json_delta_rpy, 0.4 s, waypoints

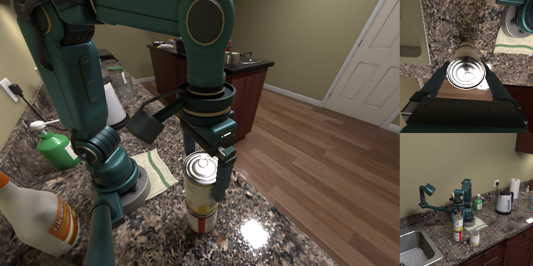R 151 -197 188, 0 0 -100, 0 100 0, 80. Camera 50 -329 420, 45 65 -61, 82 -57 0

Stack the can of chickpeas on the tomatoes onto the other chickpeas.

{"arm": {"position": {"x": 0.0, "y": 0.0, "z": -1.0}, "rotation": {"roll": -0.1, "pitch": 0.0, "yaw": 0.0}, "grip": 0.50}}
